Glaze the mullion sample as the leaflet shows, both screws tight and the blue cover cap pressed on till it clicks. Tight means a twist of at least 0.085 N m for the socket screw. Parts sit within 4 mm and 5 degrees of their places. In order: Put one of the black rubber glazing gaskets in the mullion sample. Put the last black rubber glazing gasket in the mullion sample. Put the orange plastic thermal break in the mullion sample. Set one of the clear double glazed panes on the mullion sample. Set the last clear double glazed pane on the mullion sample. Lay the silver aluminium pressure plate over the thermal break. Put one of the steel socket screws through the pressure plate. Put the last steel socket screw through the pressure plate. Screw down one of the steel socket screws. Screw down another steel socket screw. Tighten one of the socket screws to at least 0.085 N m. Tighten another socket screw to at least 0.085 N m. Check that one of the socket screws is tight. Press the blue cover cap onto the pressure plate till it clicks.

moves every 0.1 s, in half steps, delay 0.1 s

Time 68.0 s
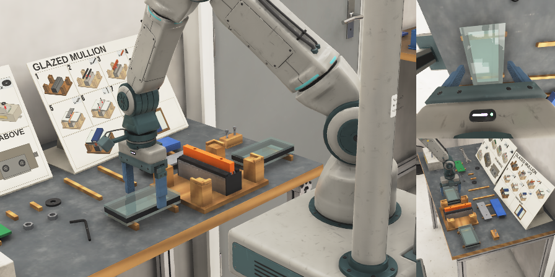C521 R462666592500600500431500572100e499537553

R500500500500500500460
R500500500500500500460
R500500500500500500490
R500496500500500500490
R501476498500500500490
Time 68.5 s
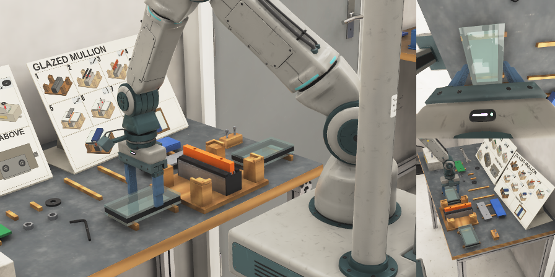C521 R462666592500600500431500572080e498537553

R501450498
R501422498e537460470
R501410498e542458469
R500426500e537466478
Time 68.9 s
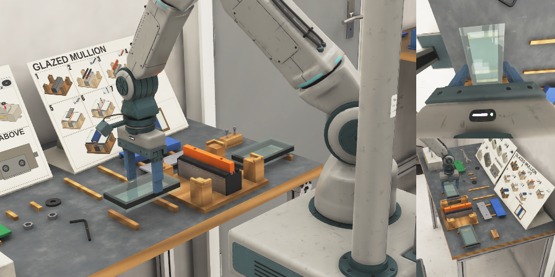C521 R462655592500600500431500572080e503533550

R504454501e525480489
R504482501
hold
hold
